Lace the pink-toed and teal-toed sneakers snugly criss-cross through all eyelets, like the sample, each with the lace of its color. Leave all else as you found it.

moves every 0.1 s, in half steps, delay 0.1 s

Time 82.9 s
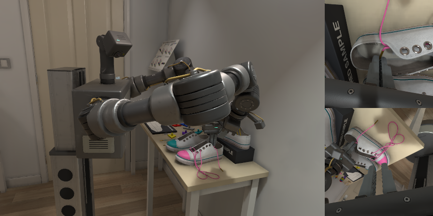C514 R560568437488581557459548422012e520517354 L569607495506599509400506498003e530512534

R505470460483574561500e497480510 L508494497510596492500
R504474461483570556500e492474509 L508494497517600494500
R503478472485554543500e492472509 L508496497520600495500e490484484
R502484482489538529500e492474509 L508496497522600497500e495492487
R501492491495520516500 L506496500522598497500e497496492
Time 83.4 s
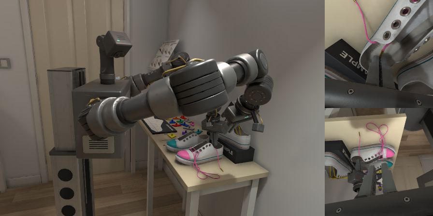C514 R561562428482582555409508459012e519511356 L572605495517598506430508571003e527506535

L508494497525596498500e498498494
L508494493525598500500e499498490
L509494489526600502500e500500487
L508492487525602504500e497496484
L507492485525600506500e497498484
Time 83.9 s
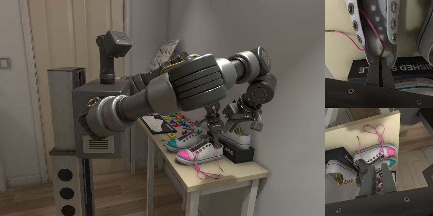C514 R562561427481582555406500467012e518510356 L574604493524597508504490599003e527506533

L509492482527598506500e497500480
L511492475525594506500e500506477
L514494453520580508500e502514461
L513502434510564509500e507528453
L506524420494546508500e516542471
